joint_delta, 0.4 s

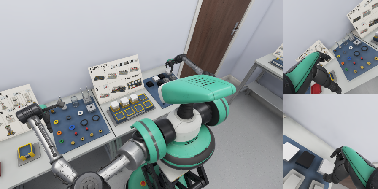R joints 83 48 -73 45 80 -49 -3, 691 -466 73, 1 -1 -100, 100 -4 1, 40, tips 15 9 124, 15 84 125, 6 44 74, -10 40 66, -22 40 59. L joints 68 115 -41 96 112 -73 -11, 369 566 332, -1 0 -100, -100 1 1, 96, tips 15 12 123, 21 -106 124, 4 -106 125, -13 -107 122, -28 -104 102. Torso joints 230. Base. Camera -225 442 1017, 57 -39 -72, -51 -86 6

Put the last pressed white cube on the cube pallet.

R469495507485506527487499t500499500i500500500m500500500r500500500l500500500 L500500500501500500500500 B500500500
